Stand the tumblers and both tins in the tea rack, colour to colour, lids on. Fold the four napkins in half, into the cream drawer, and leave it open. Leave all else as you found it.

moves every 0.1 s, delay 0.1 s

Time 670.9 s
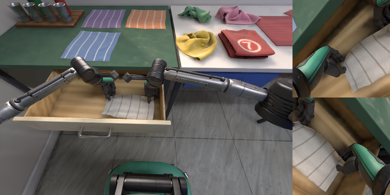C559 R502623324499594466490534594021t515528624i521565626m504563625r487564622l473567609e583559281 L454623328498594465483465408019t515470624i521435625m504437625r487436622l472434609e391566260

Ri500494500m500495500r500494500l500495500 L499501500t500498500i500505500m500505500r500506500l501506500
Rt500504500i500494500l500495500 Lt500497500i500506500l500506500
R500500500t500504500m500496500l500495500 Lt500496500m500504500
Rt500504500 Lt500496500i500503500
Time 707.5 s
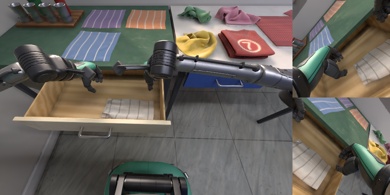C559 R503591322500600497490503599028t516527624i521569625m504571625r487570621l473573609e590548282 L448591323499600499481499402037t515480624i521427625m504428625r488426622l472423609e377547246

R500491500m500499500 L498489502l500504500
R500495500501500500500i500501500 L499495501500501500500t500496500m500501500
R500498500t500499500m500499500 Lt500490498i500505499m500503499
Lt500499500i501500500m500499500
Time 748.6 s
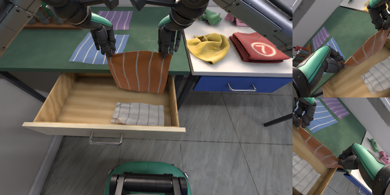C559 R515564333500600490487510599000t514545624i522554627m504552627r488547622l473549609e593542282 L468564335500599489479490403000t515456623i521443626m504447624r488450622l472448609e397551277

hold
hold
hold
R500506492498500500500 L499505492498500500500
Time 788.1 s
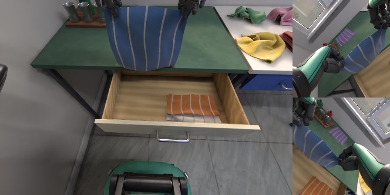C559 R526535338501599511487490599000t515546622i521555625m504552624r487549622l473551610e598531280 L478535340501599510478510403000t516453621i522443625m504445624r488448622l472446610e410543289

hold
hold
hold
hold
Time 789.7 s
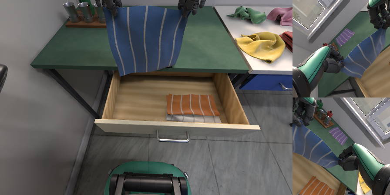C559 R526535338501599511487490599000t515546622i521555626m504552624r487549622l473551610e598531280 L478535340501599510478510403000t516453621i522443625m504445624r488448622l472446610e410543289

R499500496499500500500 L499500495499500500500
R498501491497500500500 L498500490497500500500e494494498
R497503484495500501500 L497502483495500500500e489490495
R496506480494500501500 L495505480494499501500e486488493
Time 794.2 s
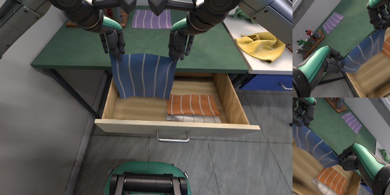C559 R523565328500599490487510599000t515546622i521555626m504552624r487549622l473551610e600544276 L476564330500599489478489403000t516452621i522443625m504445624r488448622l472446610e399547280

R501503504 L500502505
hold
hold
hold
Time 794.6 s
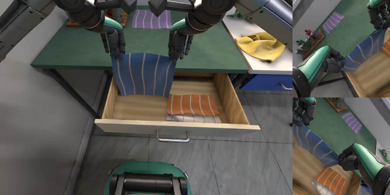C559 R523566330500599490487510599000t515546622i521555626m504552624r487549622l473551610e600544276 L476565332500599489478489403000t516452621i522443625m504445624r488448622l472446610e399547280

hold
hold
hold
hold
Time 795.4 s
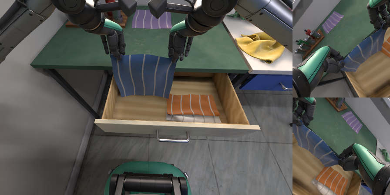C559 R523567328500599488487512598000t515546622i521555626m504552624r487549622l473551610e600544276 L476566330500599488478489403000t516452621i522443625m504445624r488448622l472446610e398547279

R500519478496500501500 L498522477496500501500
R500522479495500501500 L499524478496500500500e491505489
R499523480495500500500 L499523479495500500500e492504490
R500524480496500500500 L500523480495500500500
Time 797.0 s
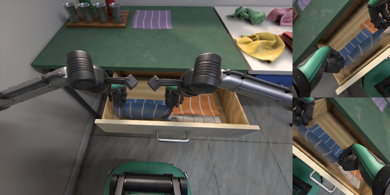C559 R522598300499595469487530594000t515546622i521555626m504552624r487549622l473551610e607556264 L475597302499595469478469407000t516452621i522443625m504445624r488448622l472446610e390557266

L500500500
hold
R500499500
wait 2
R500502504 L500504502
R500504509 L501510504
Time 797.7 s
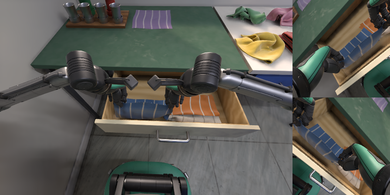C559 R522598300499595469487530594000t515546622i521555626m504552624r487549622l473551610e607556264 L475597302499595469478469407000t516452621i522443625m504445624r488448622l472446610e390557265

R501507512 L501515506
R501509513 L500516509
R501511512501500500500 L499515511501500500500
R501513511502500500500 L500514511502500500500
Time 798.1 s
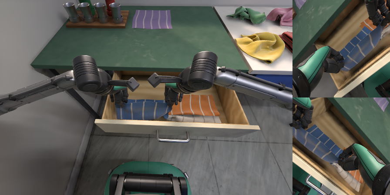C559 R522600304499595469487531594000t515546622i521555626m504552624r487549622l473551610e606557265 L475603304498595469478469407000t516452621i522443625m504445624r488448622l472446610e390559265

R501514511503500500500 L500515511503500500500
R502514512503500500500 L500515511
R501514512 L500515511502500500500
R501515512502500500500 L500514511503500500500
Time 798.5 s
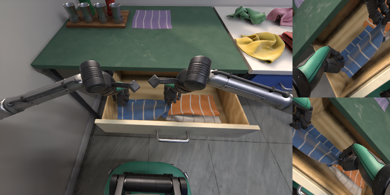C559 R523606309499596472487528595000t515546622i521555626m504552624r487549622l473551610e605559265 L475609309498596471478471407000t516452621i522443625m504445624r488448622l472446610e392561265

R501516511503500500500 L500515510503500500500e501502500
R501516510504500500500 L500514510504500500500
R502515509504500500500 L500513511504500500500
R502515507504500500500 L501514510504500499500
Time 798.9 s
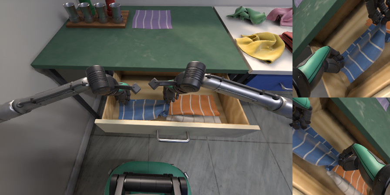C559 R523612314499597475487525596000t515546622i521555626m504552624r487549622l473551610e604561264 L475615314498597475478475406000t516452621i522443625m504445624r488448622l472446610e393562265

R501515507505500500500 L501514511504500499500
R501515508505500500500 L500514510505500500500
R500512506 L499511508
R500509504502500500500 L499507506502500500500
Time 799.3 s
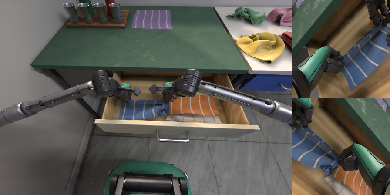C559 R523619317499598481487519597000t515546622i521555626m504552624r487549622l473551610e604563263 L475621318499598480478481404000t516452621i522443625m504445624r488448622l472446610e394564265

L499503504
L500501501501500500500
hold
hold
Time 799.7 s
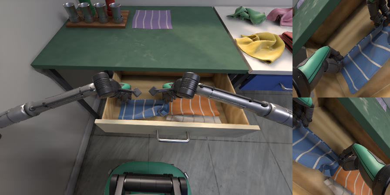C559 R523621318499598482487517598000t515546622i521555626m504552624r487549622l473551610e603564263 L475623320499598482478482404000t516452621i522443625m504445624r488448622l472446610e394565265

hold
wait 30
R500496498 L500495498
R500491496499500500500 L500491496499500500500
R501484493 L500485494498500500500
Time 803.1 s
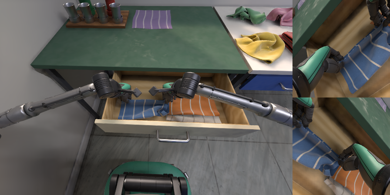C559 R523620318499598482487517598000t515546622i521555626m504552624r487549622l473551610e604564263 L475622319499598482478483404000t516452621i522443625m504445624r488448622l472446610e394565265

R501480491498500500500e504491503 L500481492497500500500
R500478490497500500500e504490504 L500477491497500500500
R500478490497500500500 L500477491
R499478491497500500500 L499477490497500500500
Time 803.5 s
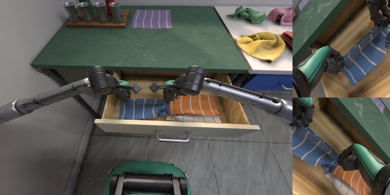C559 R523612314499598479487520597000t515546622i521555626m504552624r487549622l473551610e605561263 L475614316499598479478479405000t516452621i522443625m504445624r488448622l472446610e393563265

R499478491497500500500 L499478489497500500500
R499478491497500500500 L499477489497500500500
R500478490 L499478489e497490503
R500479489498500500500 L500478490498500501500e497490503
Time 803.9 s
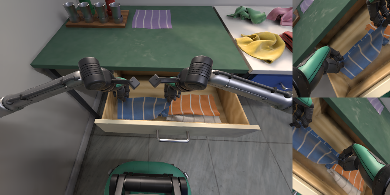C559 R523602310499597476487524596000t515546622i521555626m504552624r487549622l473551610e606558264 L475603311499597476478476405000t516452621i522443625m504445624r488448622l472446610e391559266

R500479489 L500479490e499492503
R499479490498500500500 L500479491498500500500e499493503
R499480489 L499480490
R498478489498500500500 L499479490498500500500
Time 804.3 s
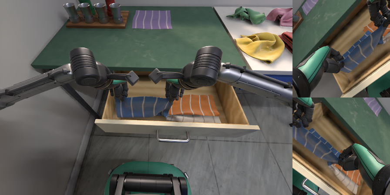C559 R523595306499597474487525596000t515546622i521555626m504552624r487549622l473551610e607556265 L475596308499597474478474406000t516452621i522443625m504445624r488448622l472446610e391557267

R498478488 L500480489
R498481488 L500482489
R499484489 L500485489
R500489492 L500490492
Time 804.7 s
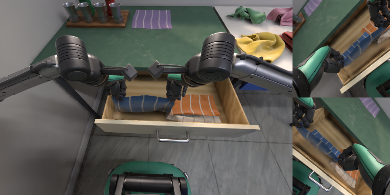C559 R522587301498596473487526596000t515546622i521555626m504552624r487549622l473551610e606554266 L475589303499596473478473406000t516452621i522443625m504445624r488448622l472446610e390554268

R500493494 L500494494
hold
hold
hold
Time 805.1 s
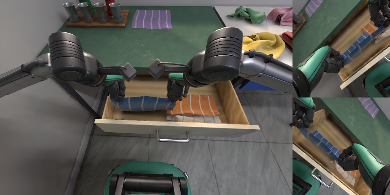C559 R522584299498596473487527596000t515546622i521555626m504552624r487549622l473551610e607553267 L475587301499596473478473406000t516452621i522443625m504445624r488448622l472446610e390553268

hold
hold
R499503497499500500500 L500503497499500500500
R499506494 L500506494
R499509491498500500500 L499510491498500500500
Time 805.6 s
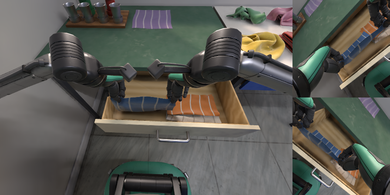C559 R522586298499596472487528595000t515546622i521555626m504552624r487549622l473551610e606553266 L475588300499596472478472407000t516452621i522443625m504445624r488448622l472446610e389554267

R500509491 L499511491
R500510492498500500500 L499512492498500500500
R500510493 L499511494
R500511495 L499513495
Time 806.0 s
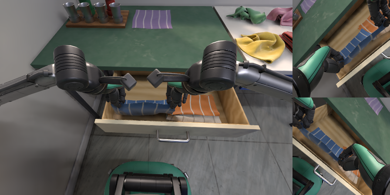C559 R522589295499595470487530595000t515546622i521555626m504552624r487549622l473551610e607554265 L474592297499595470478470407000t516452621i522443625m504445624r488448622l472446610e389555266

R500511496 L500513496
R501512499 L500514497
R501513501e502500497 L500513499
R501511501 L500511500
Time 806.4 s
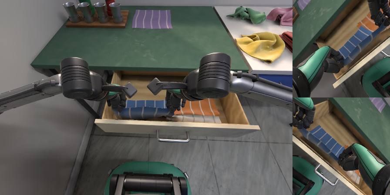C559 R522595294499595470487530595000t515546622i521555626m504552624r487549622l473551610e608556263 L474598296499595469478470407000t516452621i522443625m504445624r488448622l472446610e388556263

R500508501 L500507500
L501504500
hold
hold
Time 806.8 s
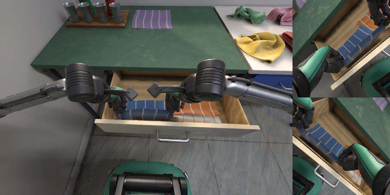C559 R522597295499595470487530595000t515546622i521555626m504552624r487549622l473551610e608556263 L475600296499595469478470407000t516452621i522443625m504445624r488448622l472446610e388557263

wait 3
R501505502 L499504502
R501510505 L499509505
R501514508 L499513508
R502514511 L500515511
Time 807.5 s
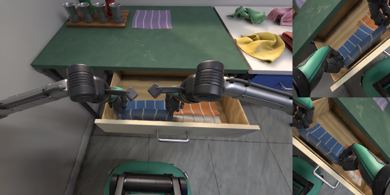C559 R522599296499595470487530595000t515546622i521555626m504552624r487549622l473551610e608557263 L474602297499595470478470407000t516452621i522443625m504445624r488448622l472446610e388558263

R502514513501500500500 L500515512501500500500
R502513514 L500514512502500500500
R500512515502500500500 L500513513
R500513516503500500500 L500513514502500500500
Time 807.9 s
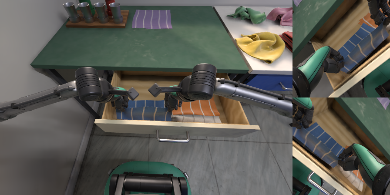C559 R523605301499595470487529595000t515546622i521555626m504552624r487549622l473551610e607559262 L475608302499596471478471407000t516452621i523443625m504445624r488448622l472446610e390560263

R500513517503500500500 L500513514503500500500
R500513517503500500500 L501512514
R501513515503500500500 L501512513503500500500
R501513514503500500500 L500512513503500500500e502501502
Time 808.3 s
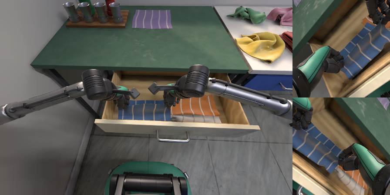C559 R523610307499596473487526596000t515546622i521555626m504552624r487549622l473551610e606560263 L475613307498596473478473406000t516452621i522443625m504445624r488448622l472446610e391562263

R501514514504500500500 L500512513504500500500
R500514515504500500500 L501512514504500500500
R500515515504500499500 L501512514505500499500
R500514514504500499500 L501512513504500499500
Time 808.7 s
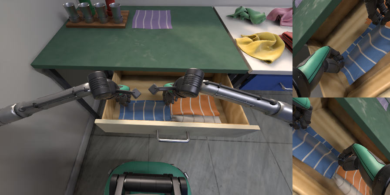C559 R523616314499597478487522597000t515546622i521555626m504552624r487549622l473551610e605562263 L475618313498597477478478405000t516452621i522443625m504445624r488448622l472446610e392563264

R500511510504500500500 L501509510504500500500
R501507506 L502506507
R501503503 L501503504
R500500501501500500500
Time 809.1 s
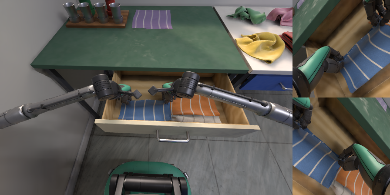C559 R523621318500598482487518598000t515546622i521555626m504552624r487549622l473551610e603564263 L476622318499598482477482404000t516452621i522443625m504445624r488448622l472446610e394565265

hold
hold
hold
hold
hold
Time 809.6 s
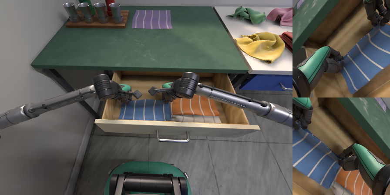C559 R523621318500598483487517598000t515546622i521555626m504552624r487549622l473551610e603564263 L476623318499598482478483404000t516452621i522443625m504445624r488448622l472446610e394565265

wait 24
R501500501m500497499 L500499500
R501499501t501508496i499492497m500501500r500505500l499504500 L500498501t501494497i498508497m500500499r499496500l499497500
R501498502t500491501i499506500m500512502r500515501l498514501 L500497502t499511502i498495500m500491501r499488501l499488501
R501496502t500476502i500516500m500517501r499525501l499521500 L500496502t499526503i499485500m500486501r500484500l499481500
R500496502t500473502i500518500m500520501r500518500l501519499 L499495502t500528503i500483500m500485501r501483500l501483500
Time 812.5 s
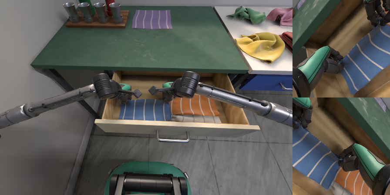C559 R523620319500598483487517598002t515542622i521558625m504559625r487559623l471560610e603564263 L476622319499598482478483404003t515458622i521440625m504439625r487440622l471438610e394565265

R500495502t500482501i500513500r501511499 L499494502i500488500m500489500r501488499
R500494501l501506499 L499494501t500507500r500493500l501495499
R500493501e501495503 L500494501
R500490500 L500491500
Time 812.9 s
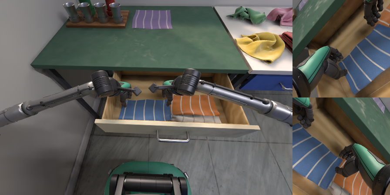C559 R524618320500599483487517598041t515519624i521574626m504575625r488575622l473577609e603563264 L475620320499598482478483404040t515481624i521425625m504426625r488425622l472424609e394564265

R500486500 L501487500
R500481500 L501481499
R501480500t500501500 L502477499
R501481499 L502477499
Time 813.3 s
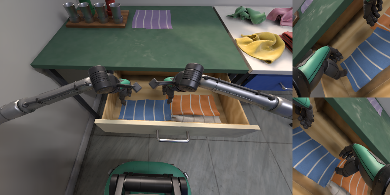C559 R524612320500599483487517598041t515519624i521575626m504575625r488575622l473577609e604561265 L476614319499598483478483404041t515481624i521425625m504426625r487425622l472423609e394563266

R502484500 L502479499
R501491500 L501486500
hold
hold
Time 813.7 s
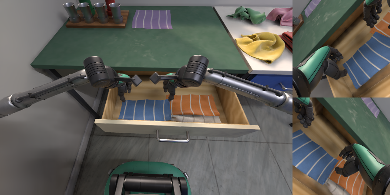C559 R524607320500599483487517598040t515519624i521575626m504575625r488575622l473577609e604559265 L476607319499598482478483404041t515481624i521425625m504426625r487425622l472423609e394561268

hold
R501494500502500500500 L501494500502499500500
R503488500503501500500 L502488501504499500500
R504481501505501500500 L503480502506500499500e498492503
R503477502507501500500t500497500i500503500m500503500r500503500l500503500 L503476505507500499500t500503500i500498500m500497500r500497500l500497500
